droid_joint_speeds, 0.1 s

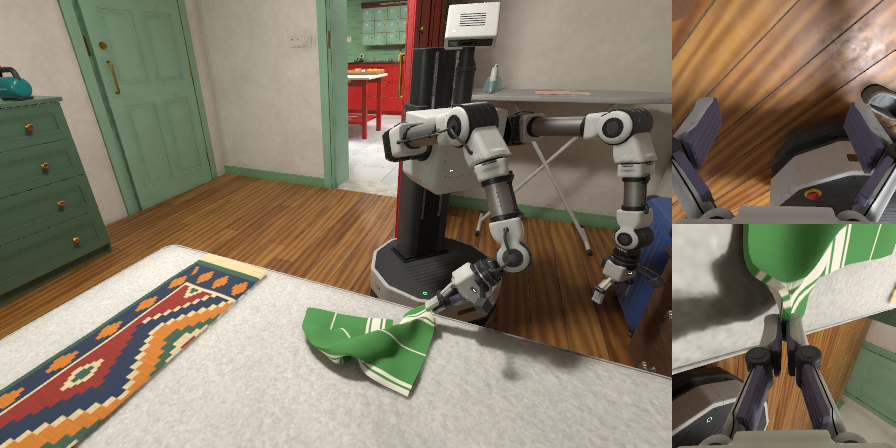R joints 114 2 81 -46 -65 58, 553 -402 562, -33 -63 -70, -32 -62 71, 3. L joints 107 0 90 0 -17 0, 563 248 407, 0 0 -100, 0 -100 0, 96. Torso joints 325. Camera 1101 -828 1122, -85 29 -45, 33 94 -3

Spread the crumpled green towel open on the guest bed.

[-0.02, -0.01, 0.01, -0.01, 0.03, 0.03, 1.00, 0.00, 0.00, 0.00, 0.00, 0.00, 0.00, 0.00, 0.000]
